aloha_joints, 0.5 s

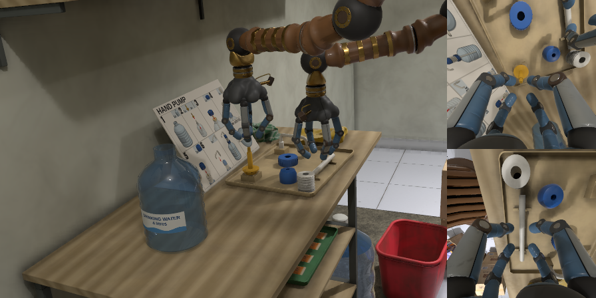R joints -24 4 -5 78 0 -82 71, 505 -15 79, 0 0 -100, 74 -67 0, 52, tips 0 -36 179, 36 0 179, 0 36 179, -36 0 179. L joints -6 23 -12 64 5 -86 44, 685 98 156, 0 0 -100, -88 -47 0, 40, tips 0 30 179, 30 0 179, 0 -30 179, -29 0 179. Torso joints 727. Camera -125 1329 615, 56 -76 -32, -82 -56 -10
[-0.101, 0.393, -0.207, 1.124, 0.079, -1.505, 0.776, 0.21, 0.000, 0.030, 0.179, 0.030, 0.000, 0.179, 0.000, -0.030, 0.179, -0.029, 0.000, 0.179, -0.413, 0.076, -0.085, 1.355, 0.007, -1.430, 1.235, 0.26, 0.000, -0.036, 0.179, 0.036, 0.000, 0.179, 0.000, 0.036, 0.179, -0.036, 0.000, 0.179, 0.727]

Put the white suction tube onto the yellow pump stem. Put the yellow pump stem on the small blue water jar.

[-0.117, 0.428, -0.204, 0.948, 0.086, -1.363, 0.773, 0.21, 0.000, 0.029, 0.178, 0.030, 0.000, 0.179, 0.000, -0.030, 0.179, -0.030, 0.000, 0.179, -0.413, 0.093, -0.086, 1.269, 0.009, -1.360, 1.235, 0.27, 0.000, -0.035, 0.179, 0.036, 0.000, 0.179, 0.000, 0.036, 0.179, -0.036, 0.000, 0.179, 0.727]
